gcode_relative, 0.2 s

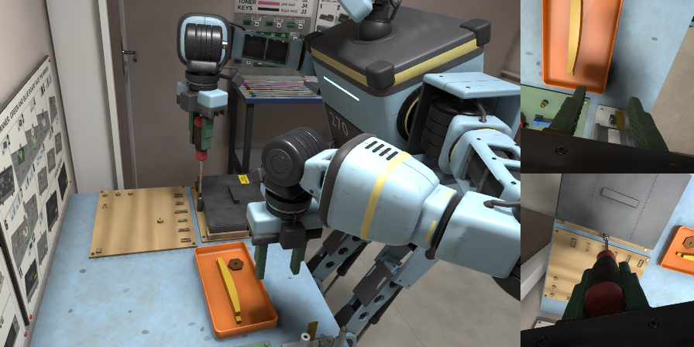R 470 -14 1042, 2 2 -100, -50 86 1, 29. L 394 317 959, 0 0 -100, -100 2 0, 51. Base. Camera 599 758 1399, -30 -82 -48, -95 29 9

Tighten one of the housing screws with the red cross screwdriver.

T1 G91 G1 X-0.8 Y0.3 Z-2.3 A0.0 B-0.1 C4.8 S0.1
